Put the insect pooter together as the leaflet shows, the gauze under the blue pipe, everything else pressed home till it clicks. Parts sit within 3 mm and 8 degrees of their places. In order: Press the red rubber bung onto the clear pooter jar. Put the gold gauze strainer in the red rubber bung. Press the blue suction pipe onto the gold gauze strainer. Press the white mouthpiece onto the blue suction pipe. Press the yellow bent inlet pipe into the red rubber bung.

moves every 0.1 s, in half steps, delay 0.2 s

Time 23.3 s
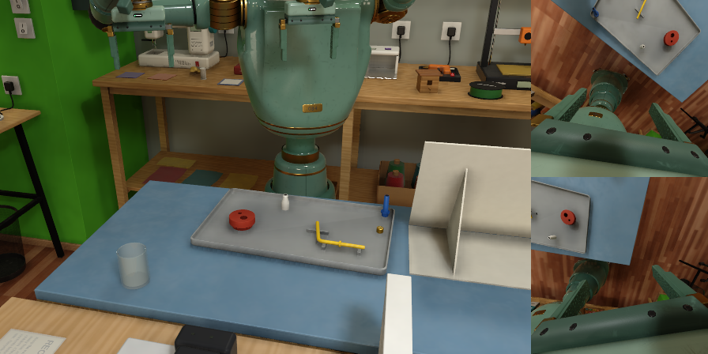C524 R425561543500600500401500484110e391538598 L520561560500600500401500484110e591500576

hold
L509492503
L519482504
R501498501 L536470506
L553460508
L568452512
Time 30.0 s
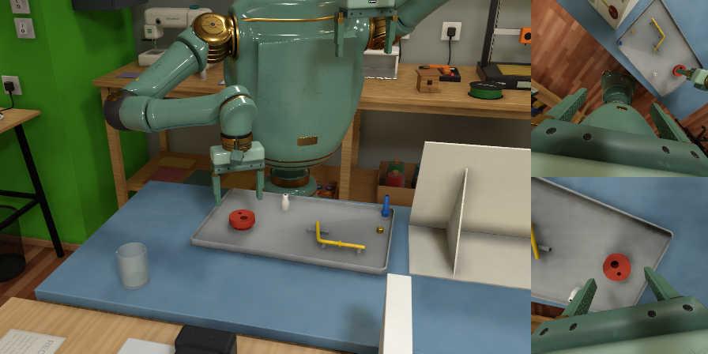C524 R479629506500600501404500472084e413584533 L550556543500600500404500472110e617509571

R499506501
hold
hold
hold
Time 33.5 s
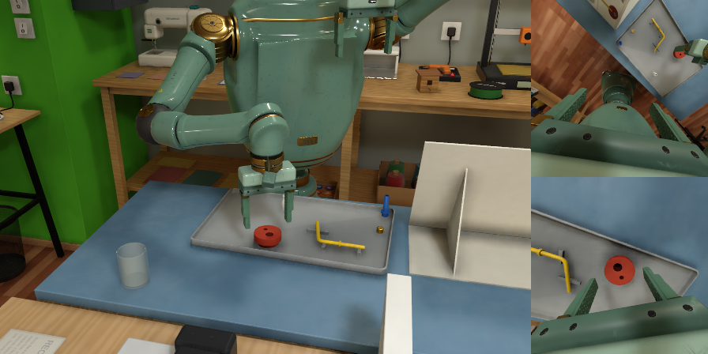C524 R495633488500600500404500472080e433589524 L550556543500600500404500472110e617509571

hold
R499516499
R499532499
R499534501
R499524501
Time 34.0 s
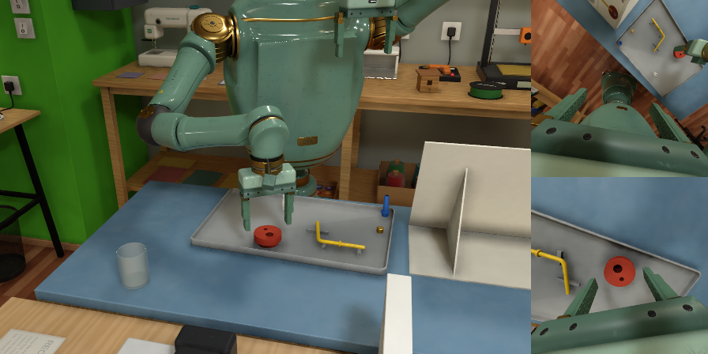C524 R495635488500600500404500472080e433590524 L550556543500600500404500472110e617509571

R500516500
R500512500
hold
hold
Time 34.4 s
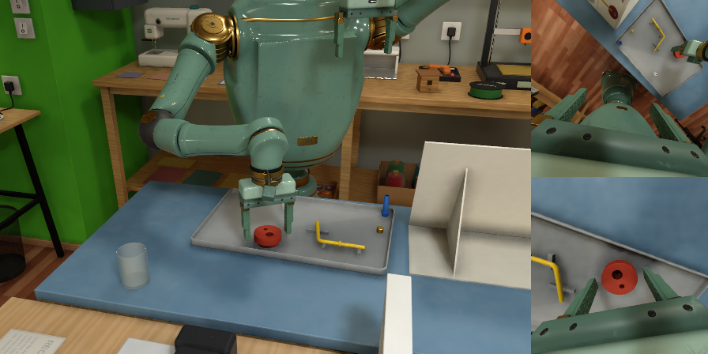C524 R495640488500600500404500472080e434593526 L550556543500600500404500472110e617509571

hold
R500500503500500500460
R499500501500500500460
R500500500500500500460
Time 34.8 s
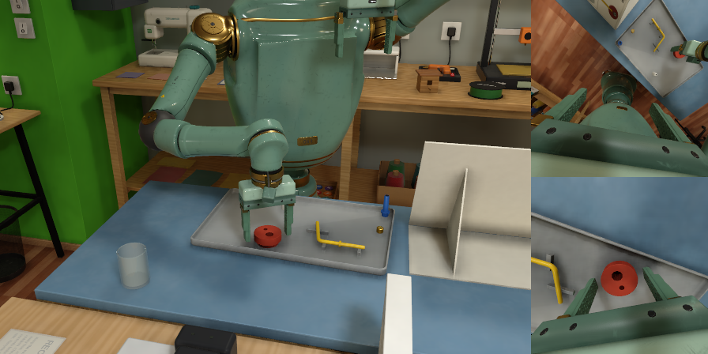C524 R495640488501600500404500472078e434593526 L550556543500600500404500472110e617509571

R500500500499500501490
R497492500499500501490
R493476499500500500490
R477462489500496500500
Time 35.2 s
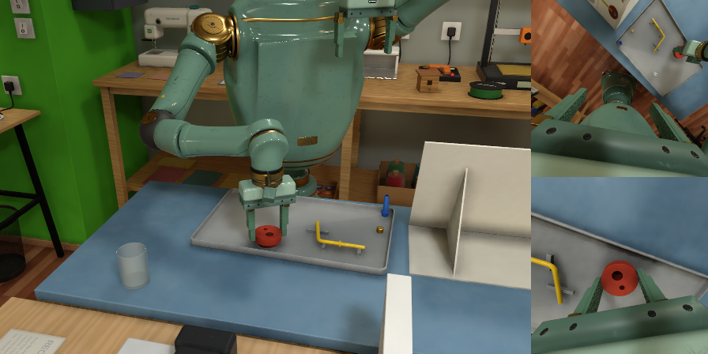C524 R495640488500600500404500472059e434593526 L550556543500600500404500472110e617509571

R454456479497490500500
R434454468496484499500
R419454460494480497500e451478514
R412458459494478497500e450482519
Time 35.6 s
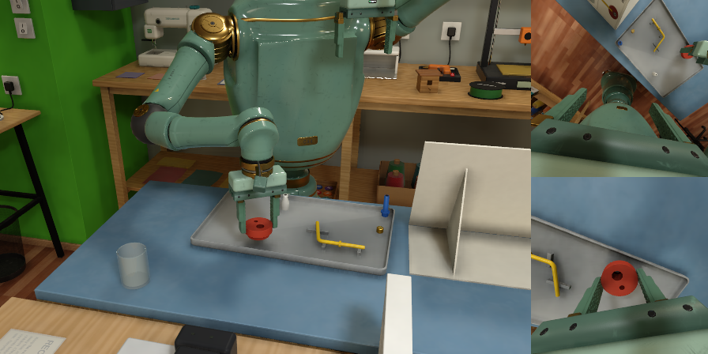C524 R488633485500600498405500468059e430589525 L550556543500600500404500472110e617509571

R409462456494476497500e453482521
R408464455493474496500e457482520
R409466454491474497500
R408470455491474497500
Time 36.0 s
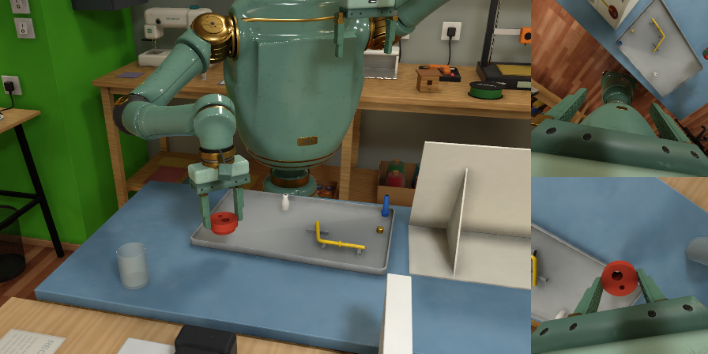C524 R470624476504600495412501452059e420585529 L550556543500600500404500472110e617509571

R406474454493472496500
R406480454493474496500
R406486454493476496500
R414492460494480497500
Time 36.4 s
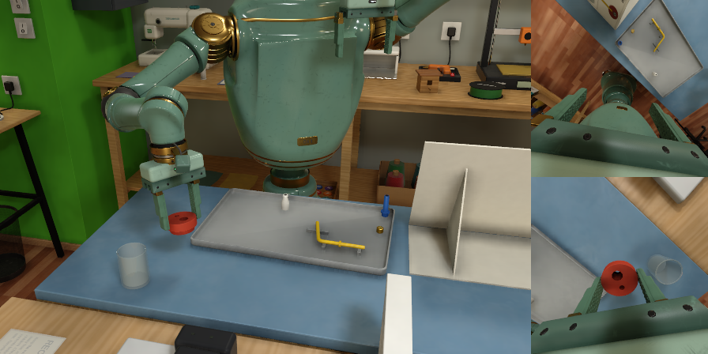C524 R451619466509599491423501436059e413581532 L550556543500600500404500472110e617509571

R427500467494486497500
R448510476496492499500
R468516487
R486518495499498501500
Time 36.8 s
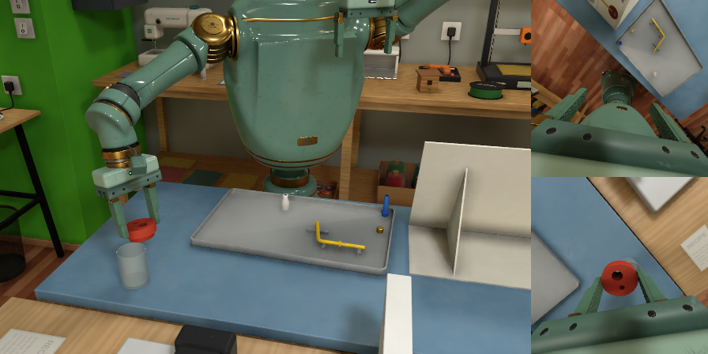C524 R434618458513598489432501427059e411579533 L550556543500600500404500472110e617509571

R493516499
R499510501500500500500
hold
hold
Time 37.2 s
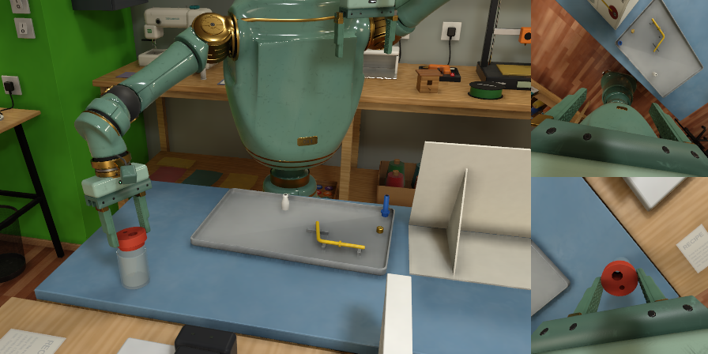C524 R431622456513598488433500426059e411580533 L550556543500600500404500472110e617509571

R500498500
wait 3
R501504501e506510500
R500508500
R499510501
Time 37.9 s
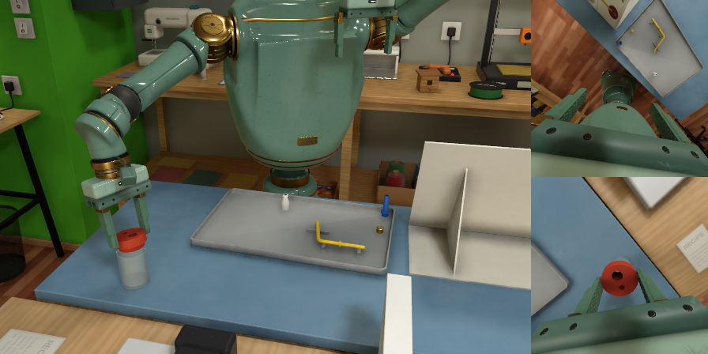C524 R431622456513598488433500426059e411581533 L550556543500600500404500472110e617509571

R497506503
R495502506
R493498507
R495498506501500501500
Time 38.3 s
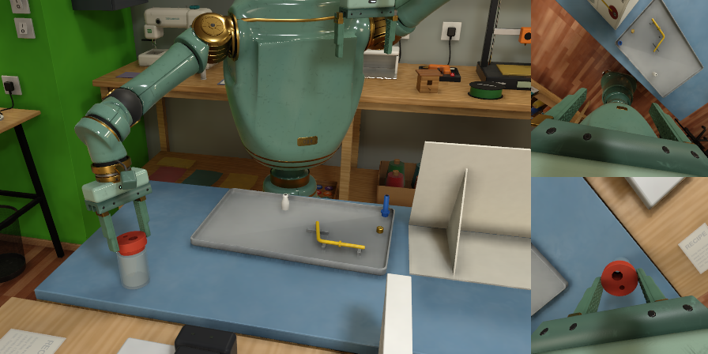C524 R431624456513598488433500426059e412582533 L550556543500600500404500472110e617509571

R496500504504500504500
R497502503509500508500
R499502501510500512500
R499504501513500515500
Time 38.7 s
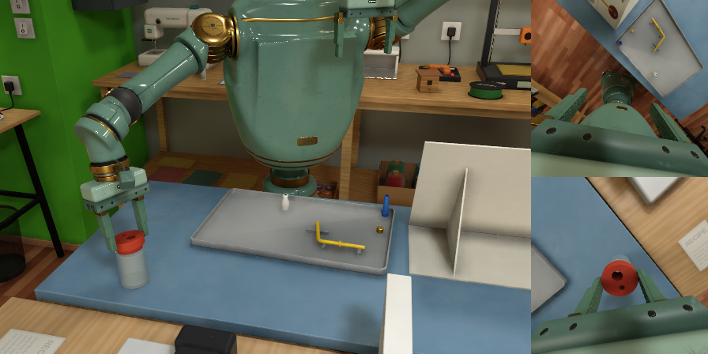C524 R429624457512599490433500426059e412582534 L550556543500600500404500472110e617509571

R499504501512500514500
R499504501507500510500
R497506503503500506500
R499510501
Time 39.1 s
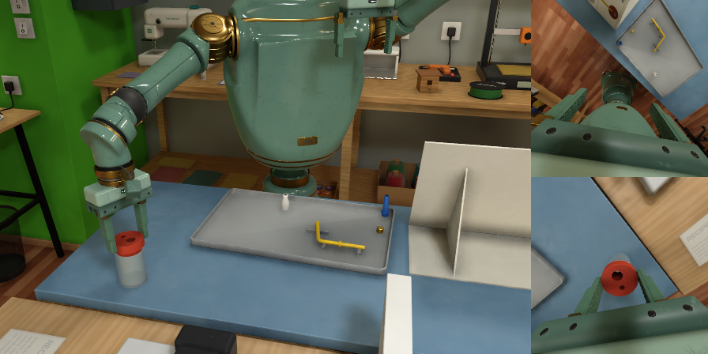C524 R429625457503600498433500426059e416581529 L550556543500600500404500472110e617509571

R500514500
R500514500
R501516501
hold
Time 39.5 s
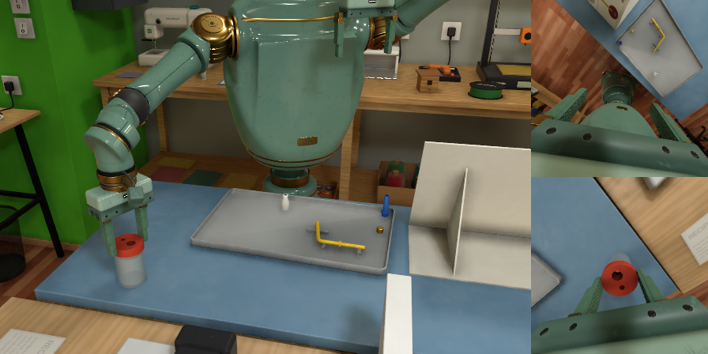C524 R429627457500600500433500426059e417581529 L550556543500600500404500472110e617509571

L499500499
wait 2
R500506500
R500498500500500500523
R500496503
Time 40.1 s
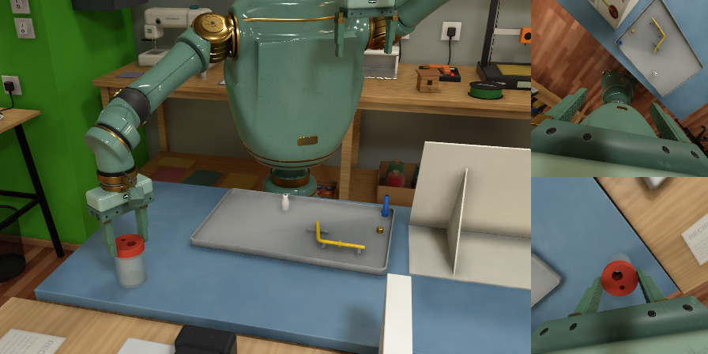C524 R429627457500600499433500426059e417581529 L550556544500600500404500472110e617509571

R500496503500500500500
hold
R500496500
R500480500
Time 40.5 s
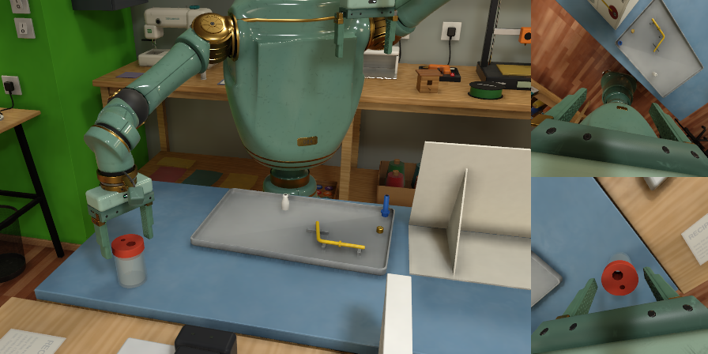C524 R429626458500600500433500426082e417581529 L550556543500600500404500472110e617509571

R507462501500500500494
R536456512499498499500
R570464522499496499488
R593480529499496499500
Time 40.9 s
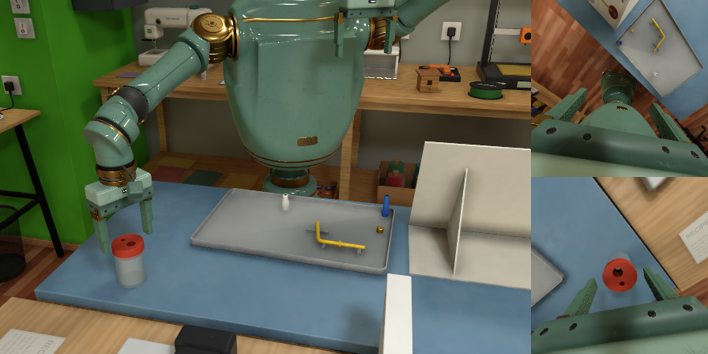C524 R429623458500600500433500426082e417579528 L550556543500600500404500472110e617509571

R603492533498496496481
R609498533498494496500
R609500533498494496493
R610502532498494496500
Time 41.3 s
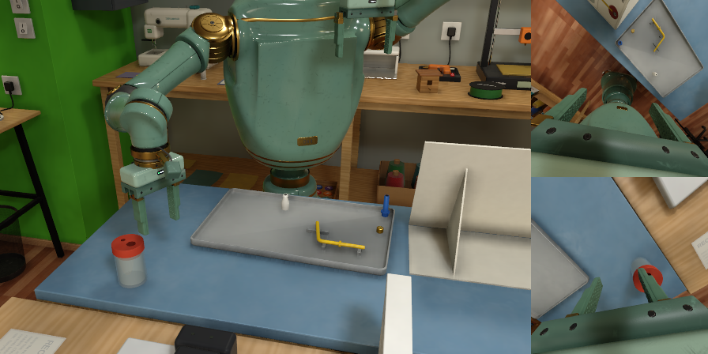C524 R447618463501600498435499424063e417579528 L550556543500600500404500472110e617509571

R609504533497494494494e536520487
R609506533497492494500e539522487
R607508535497492494493e545520484
R606506536497492494500e548518484
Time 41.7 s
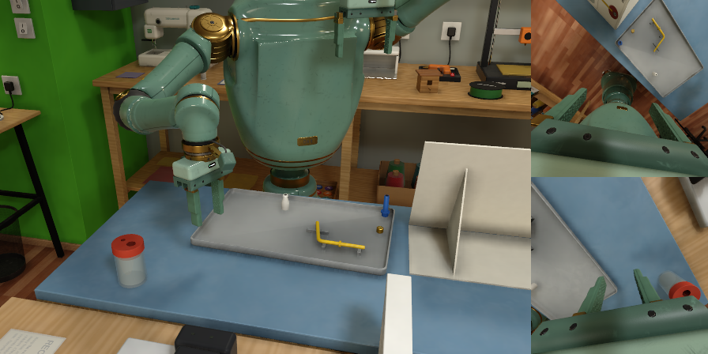C524 R469618470504600496439499421050e422582526 L550556543500600500404500472110e617509571

R606504536497492494494e552516485
R606506536497492494500e558518485
R607510535498492493493e565520486
R606514533497492494500e568520489
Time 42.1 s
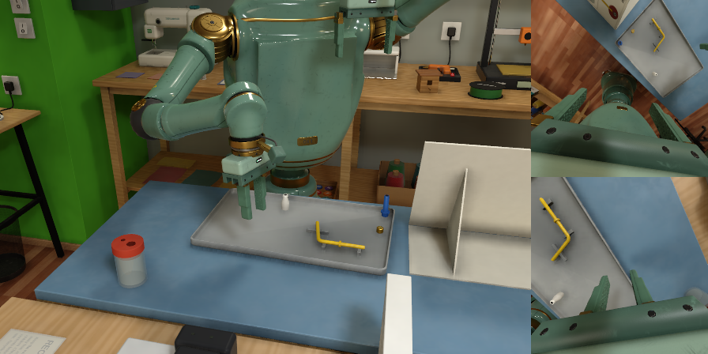C524 R491620477508600494443499418037e432586523 L550556543500600500404500472110e617509571

R606516533497492494497e572520493
R604516535497492494500e573520497
R604518535497494494500e578520502
R604520532498494496500e581518504
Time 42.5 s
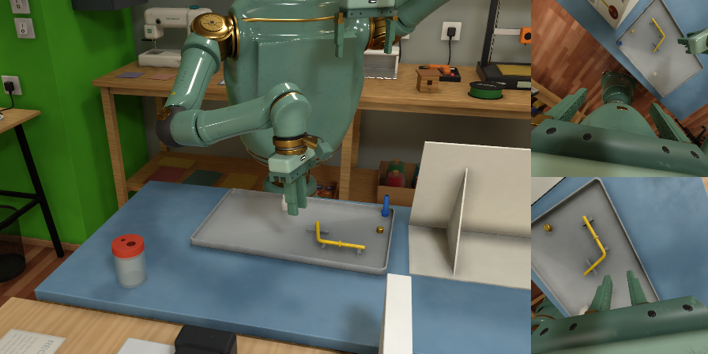C524 R514623484511599493448500415027e447590520 L550556543500600500404500472110e617509571

R606520530498494496500e584516510
R604522532497494494500e583514514
R602524535e581514518
R589526531497496497500
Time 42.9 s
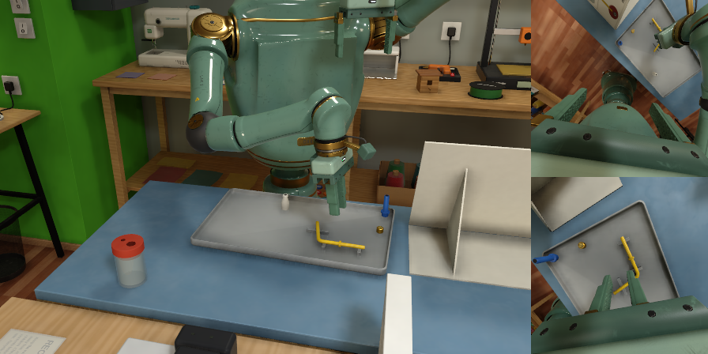C524 R536627491514599492452500412027e464593521 L550556543500600500404500472110e617509571

R572528523
R547526514
R527522509500500497500
R511518502
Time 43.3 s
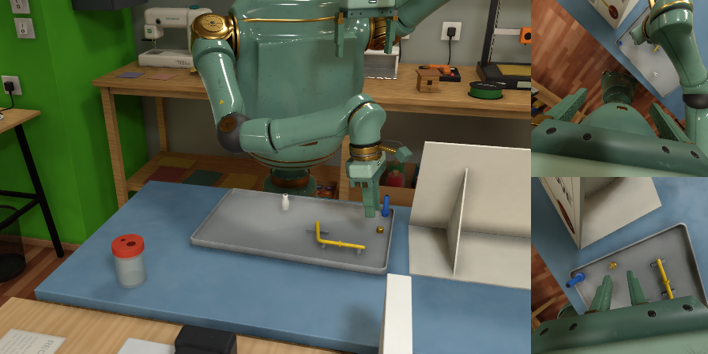C524 R555632497516598492454500411027e479595525 L550556543500600500404500472110e617509571

R503514500
hold
hold
hold
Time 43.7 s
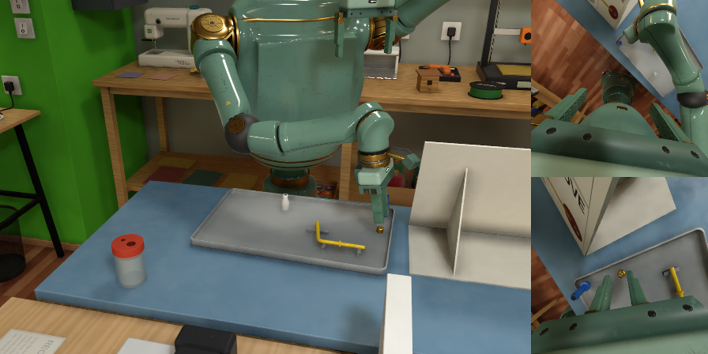C524 R558636498517598492455500411027e482596527 L550556543500600500404500472110e617509571

hold
R497512497
R494524497
R494524497
R499516499
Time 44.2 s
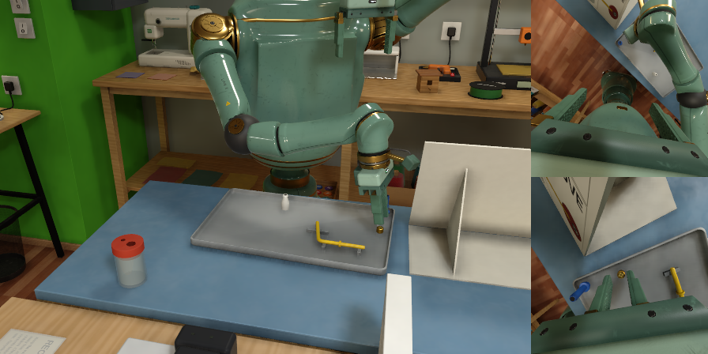C524 R558637498517598492454500411027e482597527 L550556543500600500404500472110e617509571

R500512500
R499508501
hold
hold
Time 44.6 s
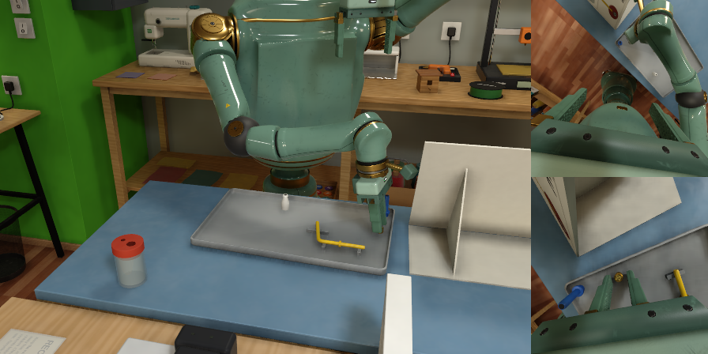C524 R558642497517598492454501411027e482598528 L550556543500600500404500472110e617509571

hold
R501500501500500500473
hold
hold
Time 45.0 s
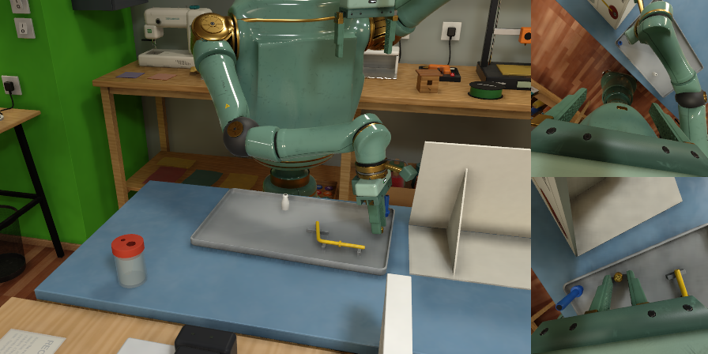C524 R558642497517598492454500411027e481598528 L550556543500600500404500472110e617509571

hold
R496492499
R487478496
R469468490
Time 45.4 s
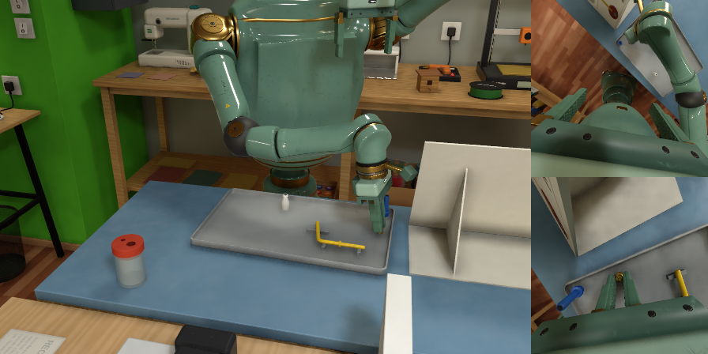C524 R558642498517598492454501411014e482598528 L550556543500600500404500472110e617509571

R444464481
R423464472
R408466466
R401468465
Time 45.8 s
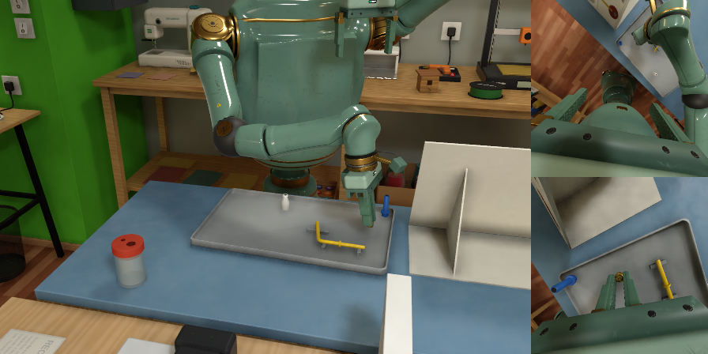C524 R549636494518598491454500411014e476597526 L550556543500600500404500472110e617509571

R398470468
R398472468
R394474467e419488501
R394476467e422488507
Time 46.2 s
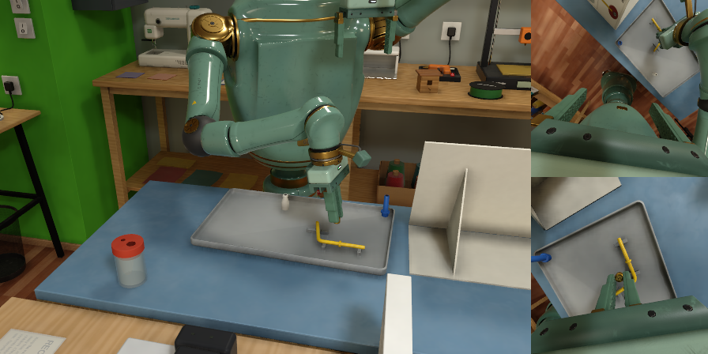C524 R529629487518598491454500411014e459595522 L550556543500600500404500472110e617509571

R396478468e424486508
R396478471e428482510
R396478471
R397478470
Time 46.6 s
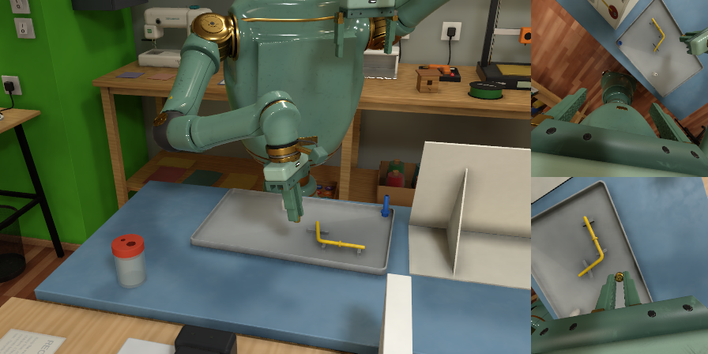C524 R507625480518598491454500411014e442593523 L550556543500600500404500472110e617509571

R398482468
R400484467
R400484467e454484517
R398484468e460486517
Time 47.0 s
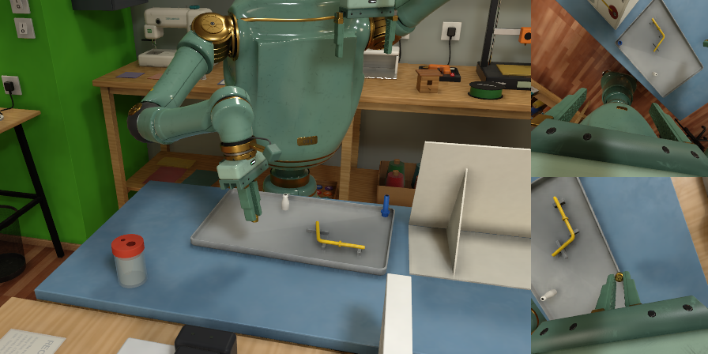C524 R486620473518598492455501411014e428588526 L550556543500600500404500472110e617509571

R397484470e462484517
R396486468499500501500e465482514
R397490470e469484512
R399494471e476486511
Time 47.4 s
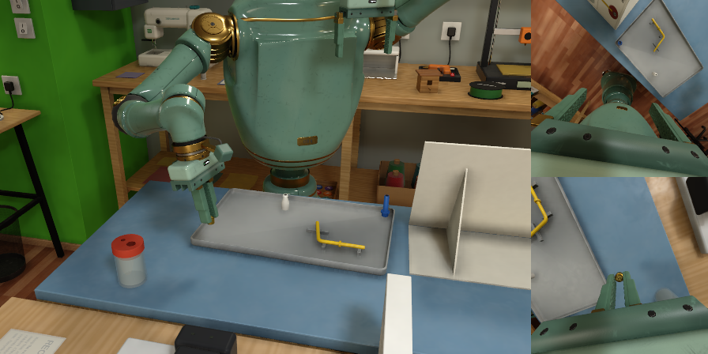C524 R465617466518598492455501411014e419585529 L550556543500600500404500472110e617509571

R397494470
R403496472
R417502475
R437510480
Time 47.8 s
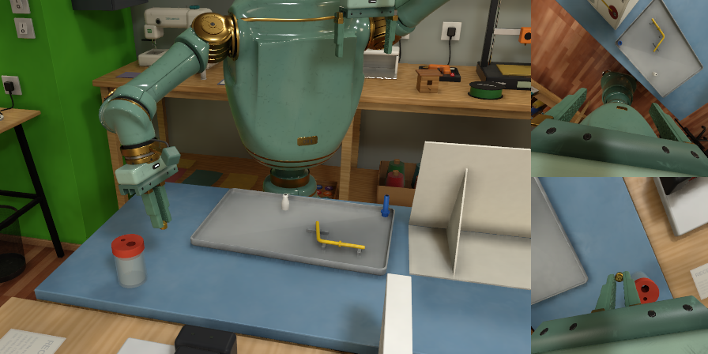C524 R443616460518598492455501411014e414581532 L550556543500600500404500472110e617509571

R458516486
R480516492
R493514496
R500508500
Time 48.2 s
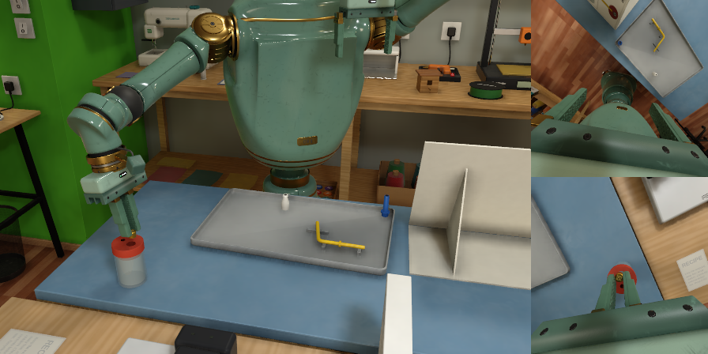C524 R431619456518598492455501411014e413580531 L550556543500600500404500472110e617509571

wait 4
R500500500
hold
hold
hold
R500500503
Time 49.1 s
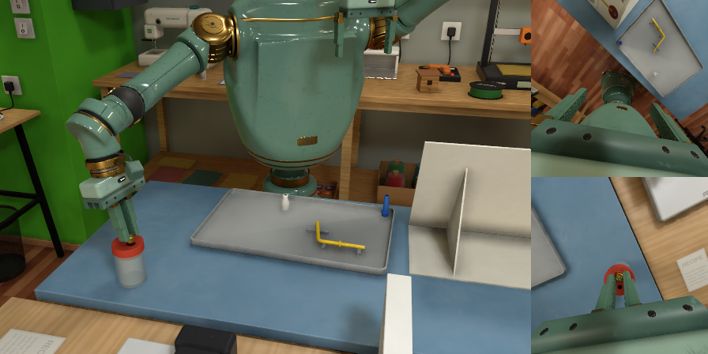C524 R431620455517598491455500411014e414581531 L550556543500600500404500472110e617509571

R499506504
R499508504
R497510503
R499508501
R501508501
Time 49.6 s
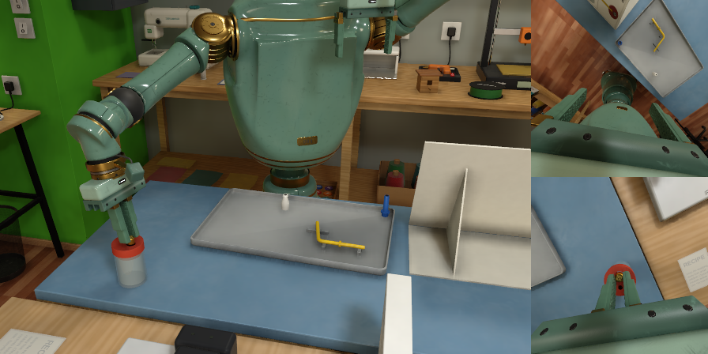C524 R431622456517598491455500411014e413581532 L550556543500600500404500472110e617509571

R501506501
hold
hold
hold
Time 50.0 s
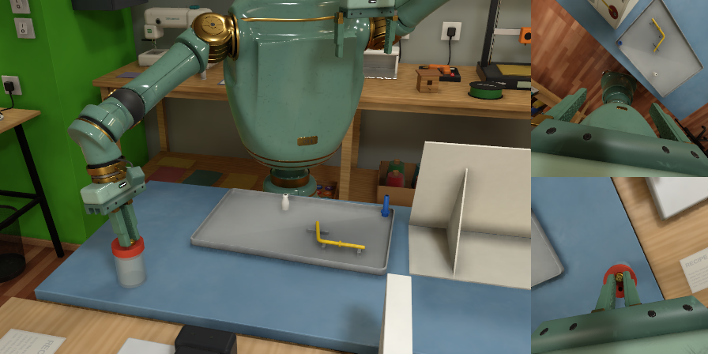C524 R431623456517598491455500411014e414582532 L550556543500600500404500472110e617509571

R500498500500500500515
R500498500500500500511
hold
hold
R506490505
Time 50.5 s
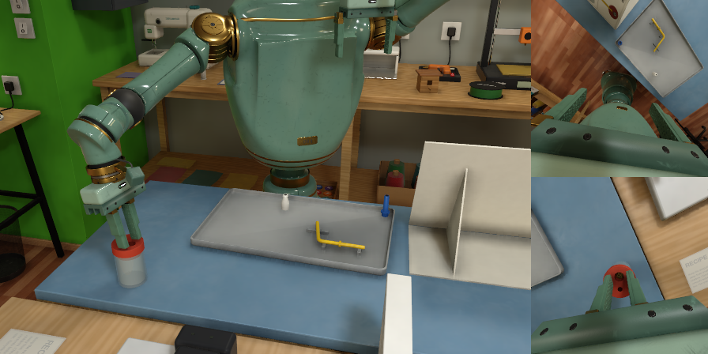C524 R431623456517598491455500411025e414582532 L550556543500600500404500472110e617509571

R516476509
R540468518
R568472530501502501500
R592482539501504501500
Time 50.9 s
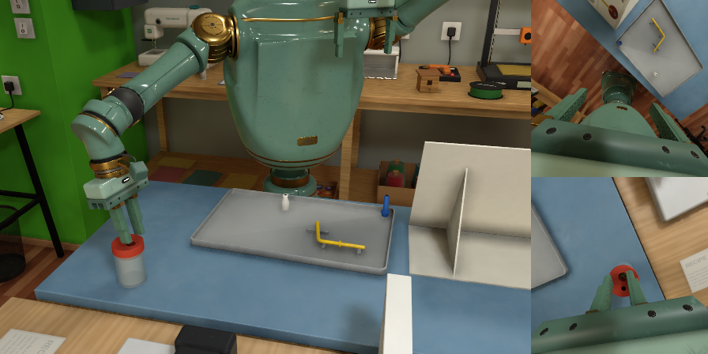C524 R433620457517598491454500411025e413581532 L550556543500600500404500472110e617509571

R603488545503504503500
R606490547503504503505
R606490550503506503500
R606492550503506503497e526506481
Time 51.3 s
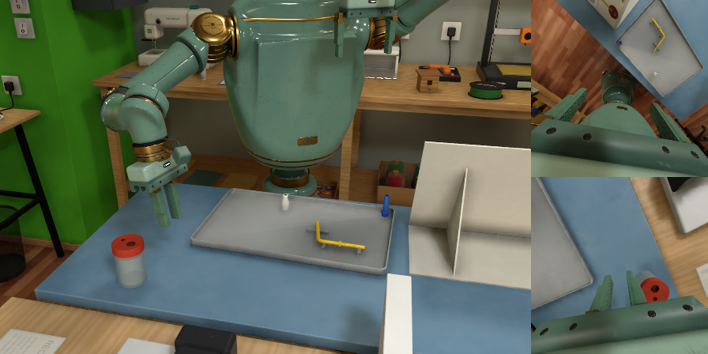C524 R452617465515599492452500412025e412581533 L550556543500600500404500472110e617509571

R608496549503506503500e537508475
R608498549503506503500e544506470
R605496549504506504500e548500469
R604498550504508504500e555498467
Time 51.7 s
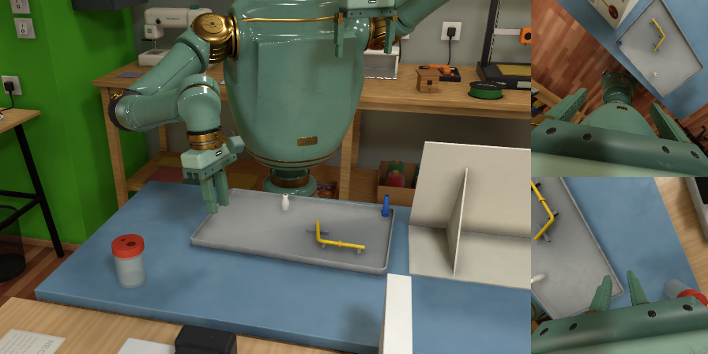C524 R474616475512599492448499414027e417582529 L550556543500600500404500472110e617509571

R608500549504508504500e564498467
R609504547504506504505e572498466
R609504547503506503500e577498468
R608504546503508503500e581498472
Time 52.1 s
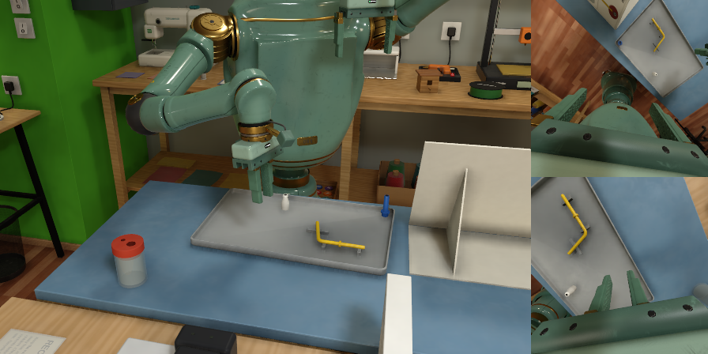C524 R496616486508600494444500417027e429582522 L550556543500600500404500472110e617509571

R609504547503508503500e588494476
R609502547503506503500e594492481
R608504549503506503500e596494488
R606508547504506501500e600496495
